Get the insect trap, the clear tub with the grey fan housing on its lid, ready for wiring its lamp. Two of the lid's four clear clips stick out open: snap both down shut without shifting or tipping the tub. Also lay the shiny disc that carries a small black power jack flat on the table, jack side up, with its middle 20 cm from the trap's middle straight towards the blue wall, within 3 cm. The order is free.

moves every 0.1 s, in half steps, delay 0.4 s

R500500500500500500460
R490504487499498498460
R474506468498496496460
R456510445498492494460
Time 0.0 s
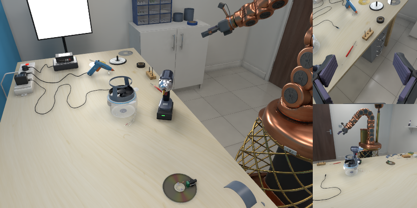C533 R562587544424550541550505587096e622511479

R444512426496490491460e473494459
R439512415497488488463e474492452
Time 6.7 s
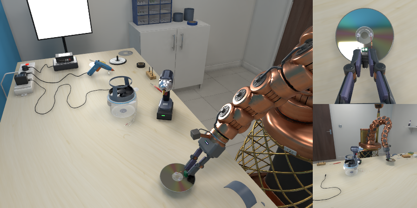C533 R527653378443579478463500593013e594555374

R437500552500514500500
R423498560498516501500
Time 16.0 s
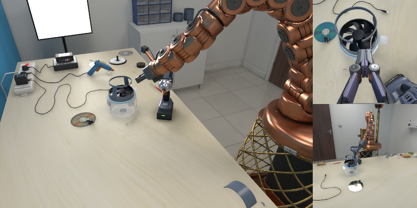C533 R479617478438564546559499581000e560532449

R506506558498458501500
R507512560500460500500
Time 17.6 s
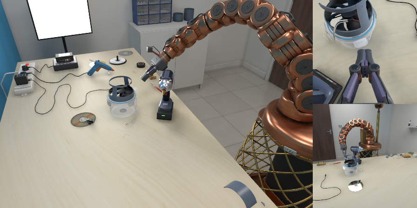C533 R483635509430565470461500592000e571557509

R498502501
R477512490
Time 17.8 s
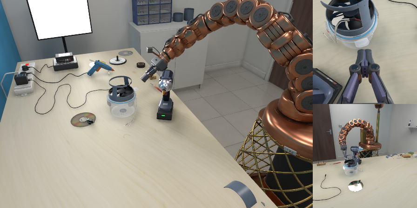C533 R483635509430564469460500592000e570556509

R458524482
R460538482
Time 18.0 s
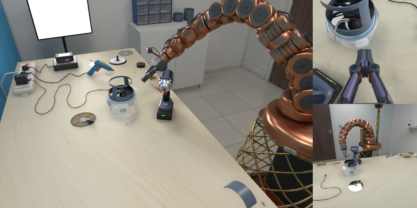C533 R483635509430564469460500592000e569555509

R475540491
R491540499
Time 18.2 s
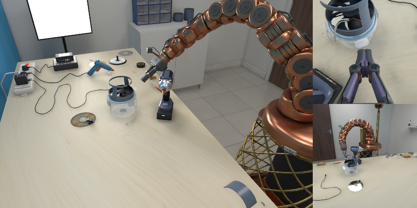C533 R483635509430564469460500592000e569556509

R502540504
R503536501
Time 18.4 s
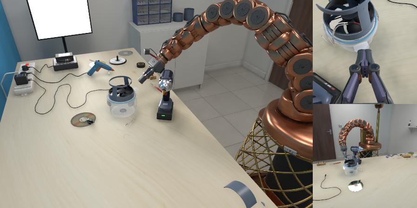C533 R478639507430565469460501591000e562560507

R499530498
R497520497
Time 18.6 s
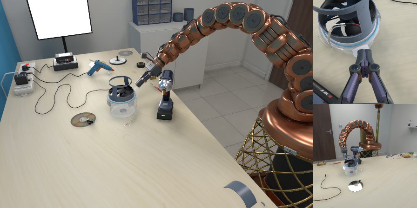C533 R476643506430565469460500591000e561564507

R493512494
R493508492
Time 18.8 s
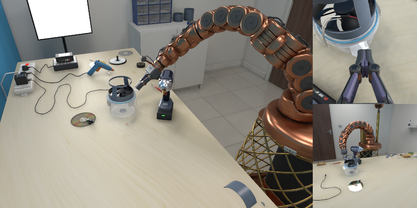C533 R476646506430564469460500592000e561565507

R493508492
hold
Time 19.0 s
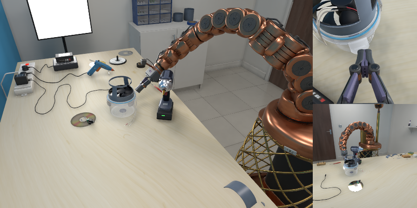C533 R476650506430564469460500592000e560568507

hold
hold
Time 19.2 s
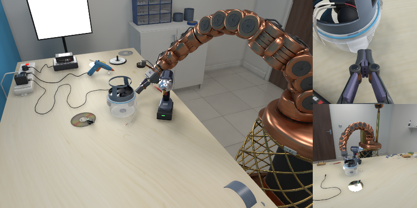C533 R475651506430564469460500592000e559569506

hold
R527488517
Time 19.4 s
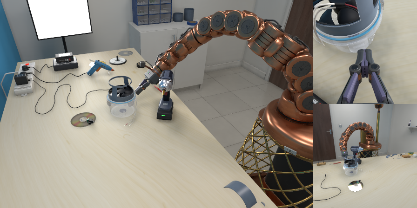C533 R474652505430564469460500592000e558570506

R547470535
R538440549499500503500
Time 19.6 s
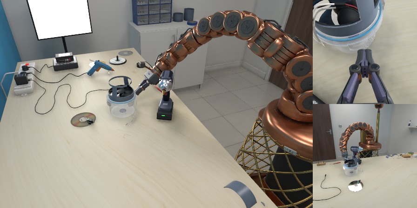C533 R474652505430564469460500592000e558570506

R514418555499498503540
R500410558498498501540
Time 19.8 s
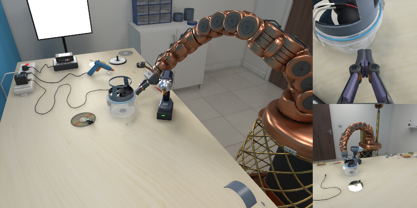C533 R476651506430565470460500592000e560569507

R493412552498498501540
R493430540499500503540
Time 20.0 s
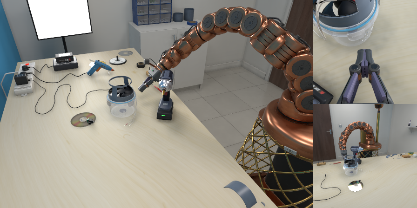C533 R481646511429564470460500592000e565565510

R494448528499500503540
R496472517498500501540
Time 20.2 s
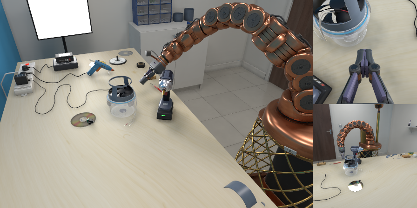C533 R481636517429563469460500592005e567559513

R497490503500500500540
R499500498501500502540
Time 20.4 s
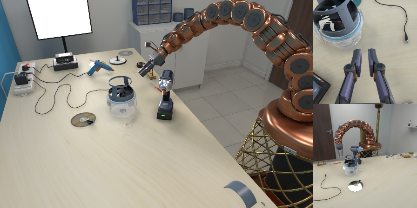C533 R480630521429563469460500591017e567557513

R501500497501500502540
R502500499500500500539
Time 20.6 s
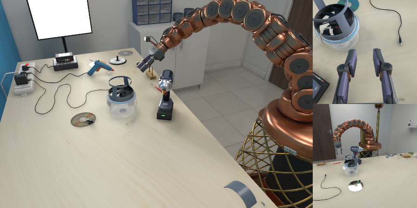C533 R480625524429563469460500592035e567555514

hold
R500500500
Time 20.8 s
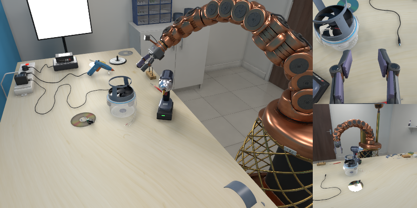C533 R480624524429563469460500592052e567554514

hold
hold
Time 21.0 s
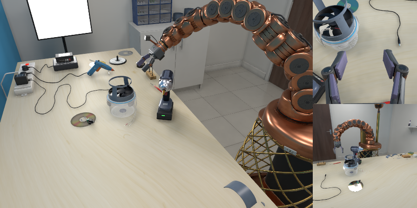C533 R480624524428563469460499592075e567554514

hold
hold
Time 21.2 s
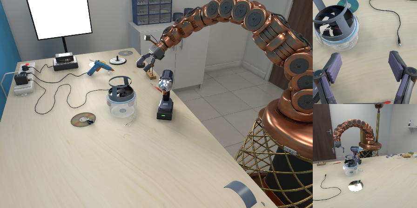C533 R480624524429563469460500592092e567554514

hold
hold
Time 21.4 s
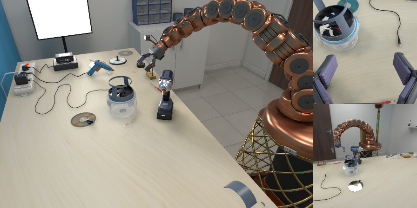C533 R480624524429563469460500592096e567554514

hold
hold
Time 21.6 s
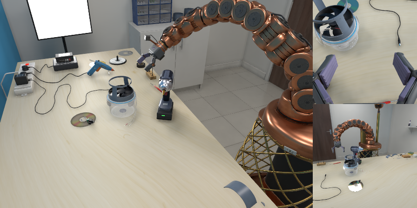C533 R480624524429563469460500592096e567554514

hold
hold
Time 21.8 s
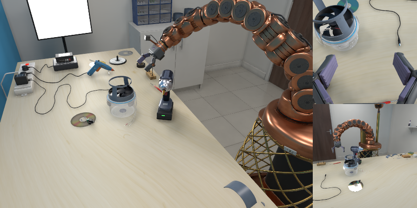C533 R480624524429563469460500592096e567554514

hold
hold
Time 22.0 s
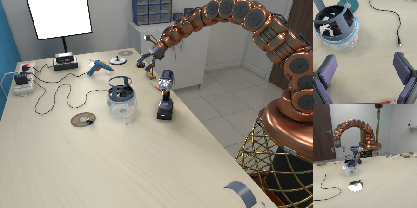C533 R480624524429563469460500592096e567554514

done
